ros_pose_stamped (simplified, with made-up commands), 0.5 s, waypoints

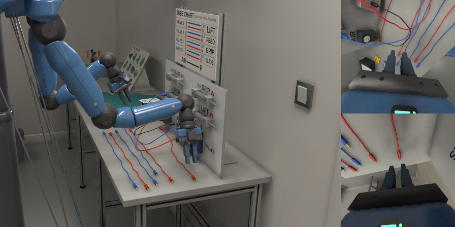R 570 -308 80, -1 -38 -93, 100 -6 1, 18. L 441 162 199, 41 10 -90, -89 -17 -43, 19. Base. Camera -19 -1608 734, 34 89 -31, 94 -35 2
right_pose: {position: {x: 0.5699, y: -0.3084, z: 0.0802}, orientation: {x: 0.714, y: 0.673, z: -0.135, w: 0.135}}
right_gripper: {position: 0.0185}
left_pose: {position: {x: 0.4406, y: 0.1619, z: 0.1988}, orientation: {x: -0.752, y: 0.622, z: -0.132, w: 0.174}}
left_gripper: {position: 0.0185}
base: {forward: 0.0000, left: 0.0000, turn_left: 0.000}

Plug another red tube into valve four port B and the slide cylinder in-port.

right_pose: {position: {x: 0.5786, y: -0.3088, z: 0.0571}, orientation: {x: 0.714, y: 0.668, z: -0.153, w: 0.144}}
left_pose: {position: {x: 0.4406, y: 0.1619, z: 0.1987}, orientation: {x: -0.752, y: 0.622, z: -0.132, w: 0.173}}
